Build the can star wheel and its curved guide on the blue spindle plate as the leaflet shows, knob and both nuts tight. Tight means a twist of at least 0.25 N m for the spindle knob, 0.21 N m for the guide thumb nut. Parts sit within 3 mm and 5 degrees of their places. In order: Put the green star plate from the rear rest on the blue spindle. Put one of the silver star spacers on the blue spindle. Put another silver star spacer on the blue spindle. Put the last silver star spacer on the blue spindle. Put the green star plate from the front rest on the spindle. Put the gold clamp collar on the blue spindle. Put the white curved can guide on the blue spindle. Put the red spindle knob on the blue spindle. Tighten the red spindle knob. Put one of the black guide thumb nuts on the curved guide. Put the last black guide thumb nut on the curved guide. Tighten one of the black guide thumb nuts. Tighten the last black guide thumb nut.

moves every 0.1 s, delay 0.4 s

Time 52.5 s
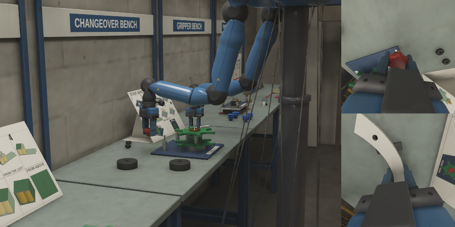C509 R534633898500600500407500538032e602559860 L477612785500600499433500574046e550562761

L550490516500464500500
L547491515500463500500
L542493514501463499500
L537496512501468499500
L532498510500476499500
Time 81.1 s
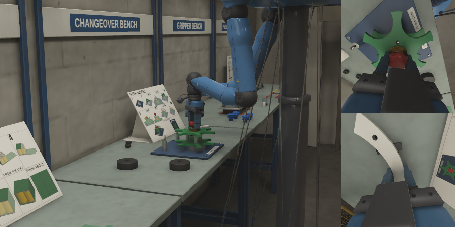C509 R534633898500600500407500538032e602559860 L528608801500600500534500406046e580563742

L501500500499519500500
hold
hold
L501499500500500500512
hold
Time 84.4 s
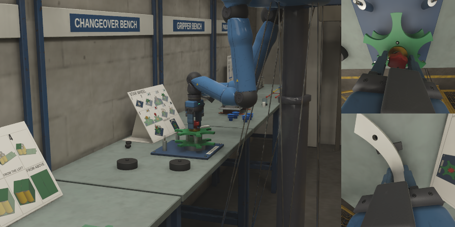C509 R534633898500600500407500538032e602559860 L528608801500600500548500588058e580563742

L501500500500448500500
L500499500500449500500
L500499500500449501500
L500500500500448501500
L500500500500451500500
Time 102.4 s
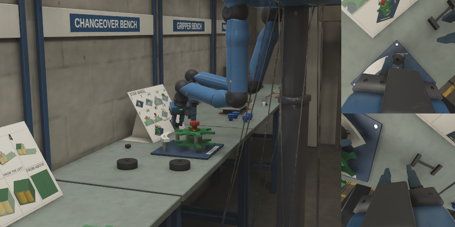C509 R528610864500600499476501597046e606562849 L507611834488588545597500526029e572564752

L501506498
L500505499
L500505500
L500504500
hold
hold
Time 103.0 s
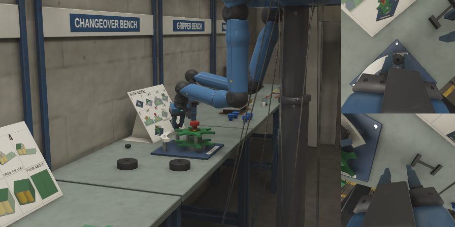C509 R528610864500600499476501597046e606562849 L507613834488588545597500526029e572564752

L500500499500500500512
hold
hold
hold
L500500500
hold
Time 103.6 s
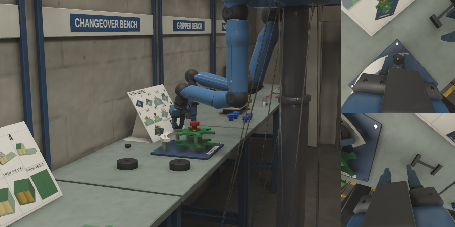C509 R528610864500600499476501597046e606562849 L507615834488588545597500526028e572564752

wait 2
L500497500
L500494500
L500490500
L499486500
L493483498499499499500
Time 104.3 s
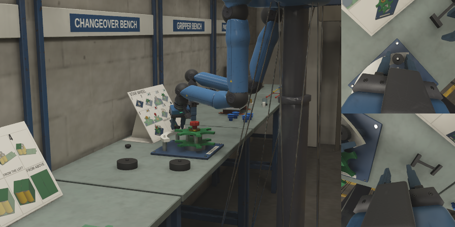C509 R528610864500600499476501597046e606562849 L507615834488588545597500526040e572564752

L484484496498497499503
L470491494496495498500
L458499492495493497505
L453506490495493497500
L452510489496493498500
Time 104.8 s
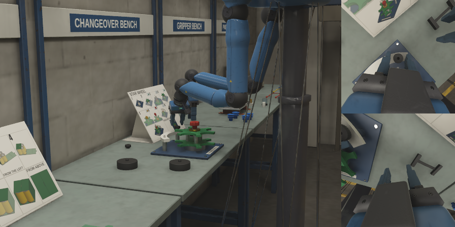C509 R528610864500600499476500597046e606562849 L506608833488589545596499526040e571564753

L452511490496493499500
L453512490496494499504
L454513490496494499500
L454514490496493499503
L454517490495492499500
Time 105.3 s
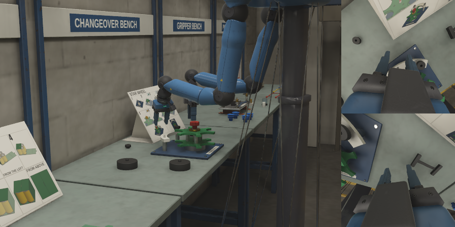C509 R528610864500600499476501597046e606562849 L484609829488592537593497538045e557563763

L456520490495492499500
L464522492496493500500
L472524494497495500500
L484520496498497500500
L494513498
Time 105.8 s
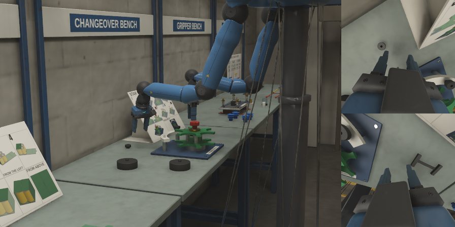C509 R528610864500600499476500597046e606562849 L457617823486595527587498550052e537557771

L499507499499499501500
L500501500
hold
hold
L501507500
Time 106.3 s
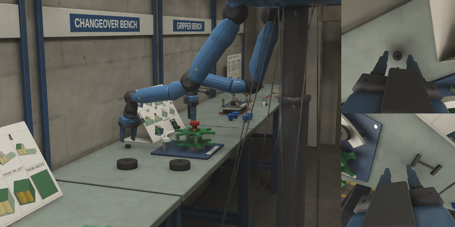C509 R528610864500600499476500597046e606562849 L444628820486597522582499557052e523549776

L501513500
L501515500
L501514500
L501508500
hold
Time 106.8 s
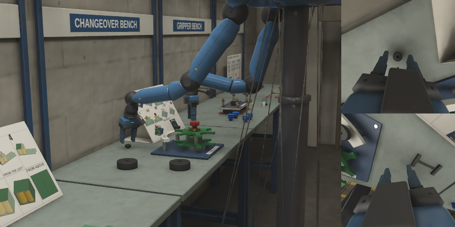C509 R528610864500600499476501597046e606562849 L444630820485597521582501557052e522549776

hold
L500499499500500500460
L500500499500500499460
L500500500500500499460
L500500500500500500460
L500499500500500500470
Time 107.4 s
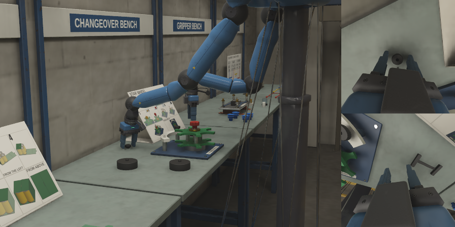C509 R528610864500600499476501597046e606562849 L445636820485597521582501557052e520547777

hold
hold
hold
L500500500
hold
hold
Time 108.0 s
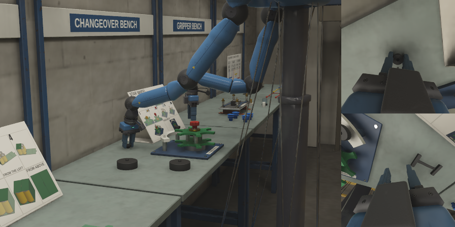C509 R528610864500600499476501597046e606562849 L445636820486597521582500557029e520546777

L500494500
L501486500500501501500
L506477497500505500500
L511470494499510499500
L518471490499512499500
L524476487499513500500
L528482485500515500500
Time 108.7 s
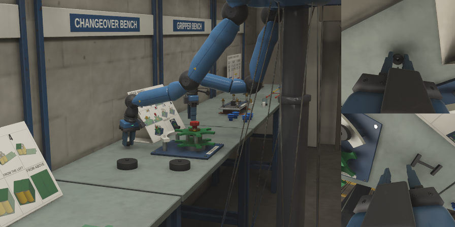C509 R528610864500600499476501597046e606562849 L445631820485597521583500556029e522548777

L531485484500516499500
L535487481499516499500
L538489478499516499500
L540491478500516499500
L540492478501516499500
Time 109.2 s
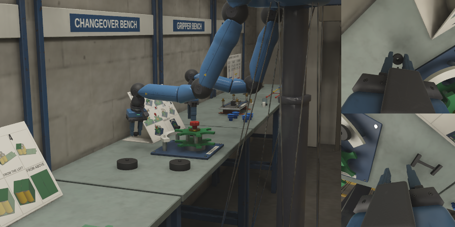C509 R528610864500600499476501597046e606562849 L457618813491597523594501533029e534556770

L537494480501517499500
L532496483501516499500
L528497484500512499500
L525499486500509500500
L519501490500506500500
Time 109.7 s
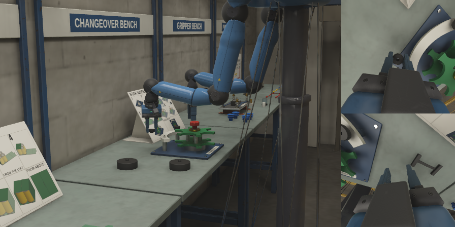C509 R528610864500600499476501597046e606562849 L478612801499597524600500503029e552563761

L511503494500503499500
L505502497
hold
hold
L500503500
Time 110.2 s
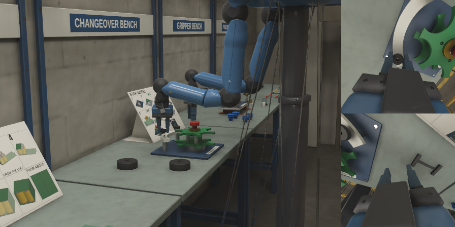C509 R528610864500600499476501597046e606562849 L491611794504597525599500485029e564564756

L500506500
L500506499
L500505499501500501500
L500504500
L500504500500500500500
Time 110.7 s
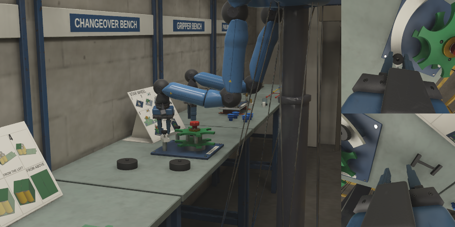C509 R528610864500600499476501597046e606562849 L492613794505597524599499484029e565564756

L500502500
hold
hold
L500501500500500500511
hold
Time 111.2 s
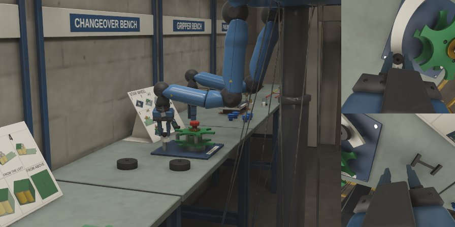C509 R528610864500600499476501597046e606562849 L492615793504597525599500484029e566564756

hold
hold
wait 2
L501500500499496499500
L501500500498489497500
L500500500498478495500
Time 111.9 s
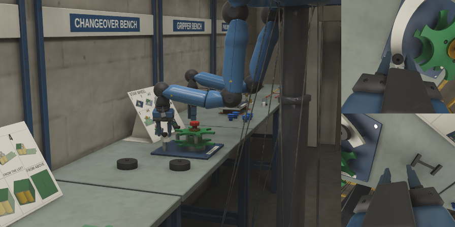C509 R528610864500600499476501597046e606562849 L492615793504597525599500484040e566564756

L499500499497468493500
L500500499496462491500
L500499500496459491500
L500500500496459492500
L500500500496459492500
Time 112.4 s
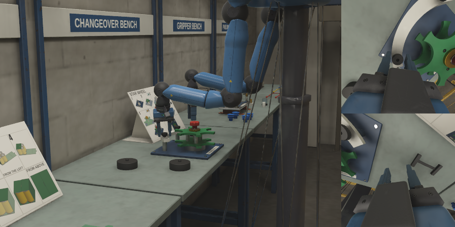C509 R528610864500600499476500597046e606562849 L492616793504597524599494510040e566564756

L500500499497459492500
L500500499497459493500
L500500499496458493500
L500499500496459494500
L500500500497459494500
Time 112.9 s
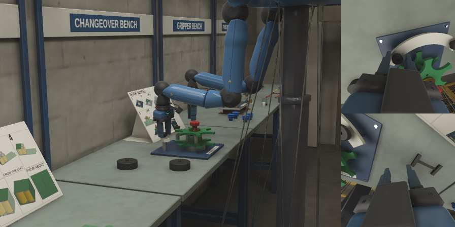C509 R528610864500600499476500597046e606562849 L492616793503598519561483577040e565564756

L501500500497458494500
L500500500496458495500
L500500500496459495500
L500500499497458496500
L500499499497458497500
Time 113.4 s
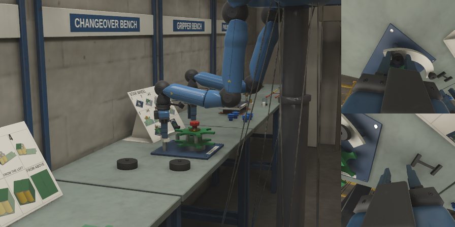C509 R528610864500600499476501597046e606562849 L492616793502599514485486598040e565564756

L500499500497458497500
L500500500497458497500
L500500500497458497500
L500500500498458498500
L500500500498458498500
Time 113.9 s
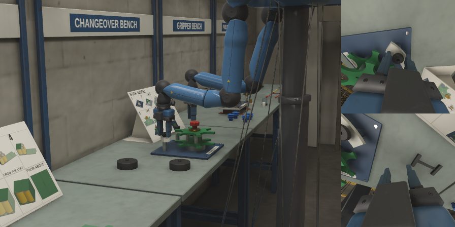C509 R528610864500600499476501597046e606562849 L492616793501600509418496557040e565564757

L500500499497459498500
L500500499497459499500
L501500500497458500500
L501500500498464500500
L500499500499474500500
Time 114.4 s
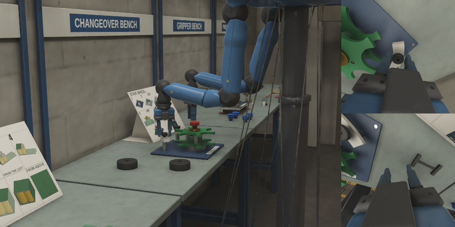C509 R528610864500600499476501597046e606562849 L492616793501600504402502479040e564564757

L500500500499484500500
L500500500499493500500
hold
hold
R498499496500492500500
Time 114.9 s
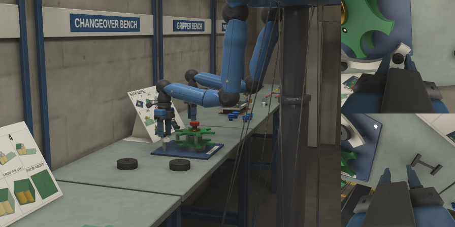C509 R528610864500600499476501597046e606562849 L492616793500600500434500425040e563564757

R495498491500482500500
R492498487501474500500
R489498484501467500503
R488498482500464500500
R489498482499464500500
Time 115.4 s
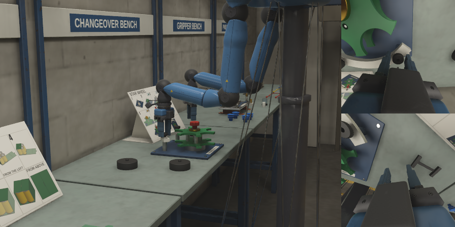C509 R528610862500600499468501595046e606562849 L492616793500600500437500422040e563564758

R490498483500464500500
R489498484500463500500
R490498484500463500500
R491498485500464500500
R491498486500464500500
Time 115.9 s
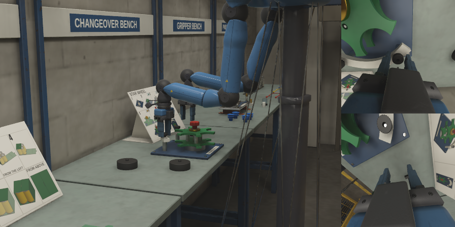C509 R522609853500600500417500556049e601560847 L492616792500600500437500422040e563564758

R491499486499464500503
R492499487499464500500
R493499489500463500504
R493499489500463501500
R493499489500465501500
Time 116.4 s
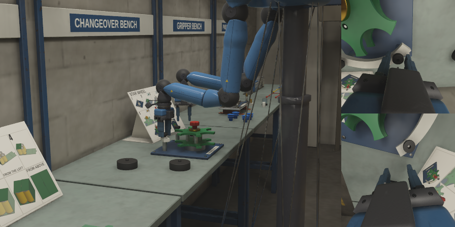C509 R516608845500600500401500488049e596558845 L492616792500600500437500422040e563564758

R491500486500470500500
R489501483500475500500
R490503485500480500500
R493505489500485500500
R497503494499492500500
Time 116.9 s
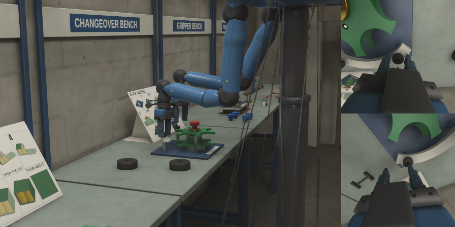C509 R512608838500600500431500428053e592557843 L492616793500600500437500422040e563564758

hold
hold
hold
R500500500
R499504500
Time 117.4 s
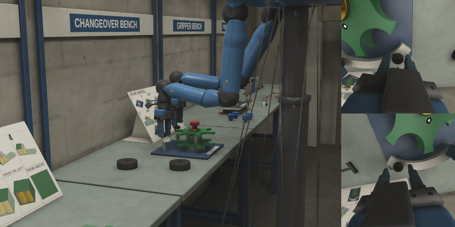C509 R508609832500600500454500411053e587554840 L492616792500600500437500422040e563564758

R499510500
R499513500
R500514500501500500500
R500511500
R501505500
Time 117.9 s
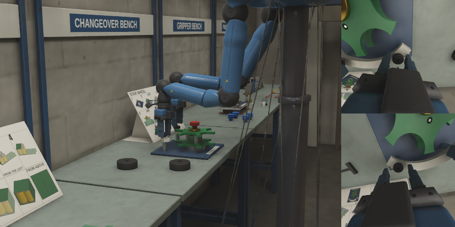C509 R508611832500600499454500411053e587554841 L492616792500600500437500422040e563564758

hold
hold
R500500500500500500460
R500500500500500500460
R500500500500500500460
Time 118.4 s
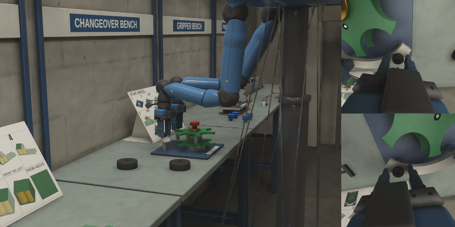C509 R508616832500600500454500411053e587554840 L492616793500600500437500422040e563564758

hold
R500500500500500500462
hold
hold
hold
hold
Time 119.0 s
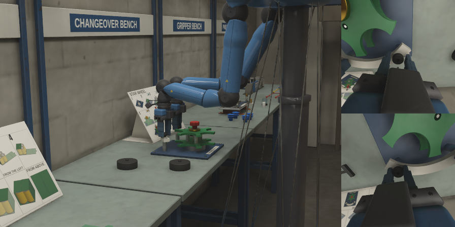C509 R508616832500600500454500411029e587554840 L492616793500600500437500422040e563564758

hold
L500500500500500500460
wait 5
R500499500500512501500 L500499500500512500500
R500499500500533501500 L500499500500532500500
R500500500500546500500 L500499500500546500500
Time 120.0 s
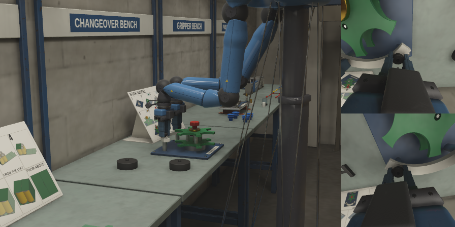C509 R508616832500600500454500411029e587554840 L492616792500600500437500422029e563564758

R500500500500550500500 L500499500500550500500
R500500500500550501500 L500499500500551500500
R500500500500550500500 L500500500500551500500
R500500500500551500500 L500500500500550500500
R499500500500551501500 L500500500500550500500
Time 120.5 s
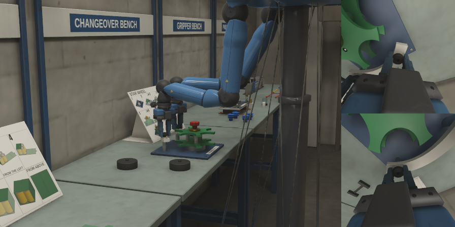C509 R508616832500600500416500446029e587554840 L492616792500600500407500464029e563564757

R499500500500551501500 L500500500500551500500
R499500500500551501500 L500500500500551500500
R499500500500550501500 L500500500500551500500
R498500500500550501500 L500500500500550500500
R498500500500551501500 L500500500500550500500
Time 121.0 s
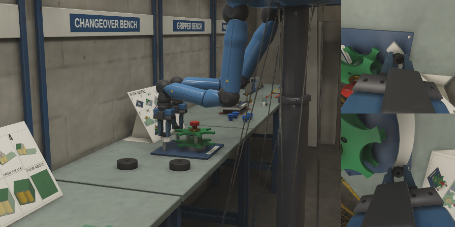C509 R508616832500600500408500540029e587554840 L492616792500600500418500558029e563564757

R498500500500551501500 L500500500500551500500
R498500500500550501500 L500500500500551500500
R498500501500551501500 L500500500500551500500
R498500501501551501500 L500500500500550500500
R498500501501550500500 L500500500500550500500
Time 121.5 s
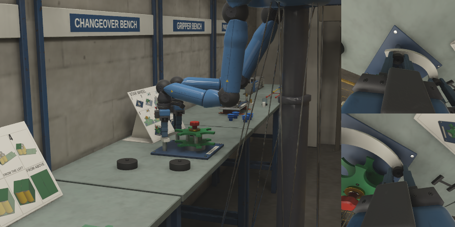C509 R508616832500600500482500598029e587555840 L492616792500600500502500600029e563564757

R498500501500550500500 L500500500500551500500
R498500501500551501500 L500500500500551500500
R498500502501551501500 L500500500500550500500
R498500502501551500500 L500500500500550500500
R499500502500551500500 L500500500500551500500
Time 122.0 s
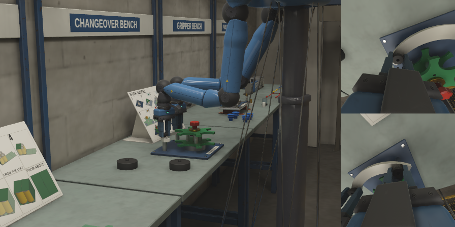C509 R508616832500600500571500570029e587555840 L492616792500600500584500554029e563564757

R499500502500550501500 L500500500500551500500
R499500502501550500500 L500500500500550500500
R499500502501551500500 L500500500500550500500
R499500502500551501500 L500500500500551500500
R500500502500551500500 L500500500500551500500
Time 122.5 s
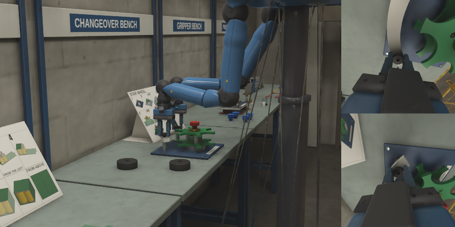C509 R508616832500600499598500480029e587554840 L492616792500600500592500460029e563564758

R500500501501539500500 L500500500500539500500
R500500501501518500500 L500500500500518500500
hold
hold
R500500501500500500511 L500500500500500500511
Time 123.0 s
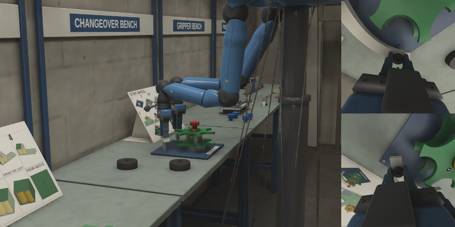C509 R508616832500600500540500408029e587554840 L492616792500600500521500402029e563564758

hold
hold
hold
R500500500500496500500 L500499500500496500500
R500499500500477500500 L501499500500478500500
R500499500500458500500 L501500500500458500500
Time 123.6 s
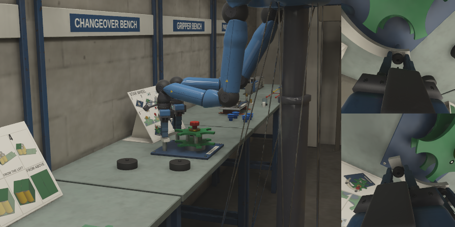C509 R508617832500600500532500405040e587554840 L492616792500600500512500401040e563564758

R501499500500450500500 L500500500500449500500
R501500500500448500500 L500500500500448500500
R500500500500448500500 L500500500500448500500
R500500500500448500500 L500499500500448500500
R500500500500448500500 L500499500500448500500
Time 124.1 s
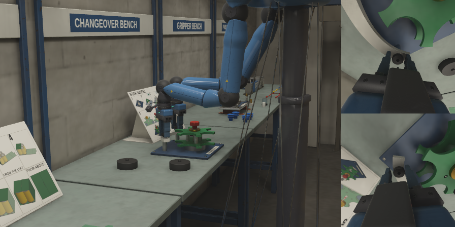C509 R508616832500600500569500428040e587554841 L492616792500600500553500415040e563564757

R500500500500448500500 L500500500500448500500
R500499500500448500500 L500500500500448500500
R500499500500448500500 L501500500500448500500
R501500500500448500500 L501500500500448500500
R501500500500448500500 L500500500500448500500
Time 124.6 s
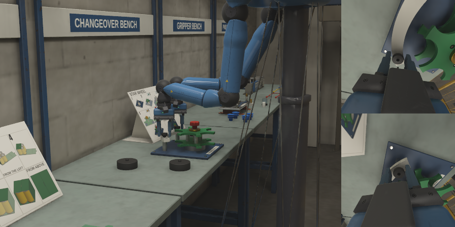C509 R508617832500600500598500520040e587554841 L492616792500600500600500500040e563564757

R500499499500448500500 L500499500500448500500
R500499500500448500500 L500499500500448500500
R500500500500448500500 L500500500500448500500
R500500500500448500500 L500500500500448500500
R500499500501448500500 L500500500500448500500
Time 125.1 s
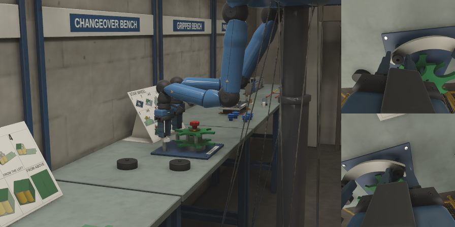C509 R508616832500600500536500593040e587555841 L492616792500600500554500584040e564564757

R500499500501448500500 L500500500500448500500
R500500500500448500500 L500499500500448500500
R500500500500448500500 L500499500500448500500
R501500500500448500500 L500500500500448500500
R501500500500448500500 L500500500500448500500
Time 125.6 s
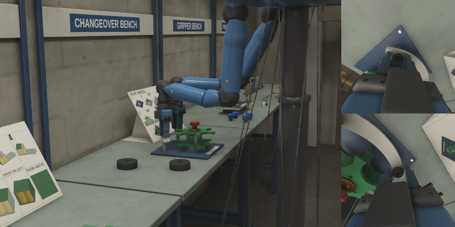C509 R508616832500600500440500580040e587554840 L492616792500600500458500591040e563564757

R500499500500448500500 L500500500500448500500
R500499500500448500500 L501500500500448500500
R500500500500448500500 L501499500500448501500
R500500500500452500500 L500499500500452501500
R500499500500470500500 L500500500500471500500
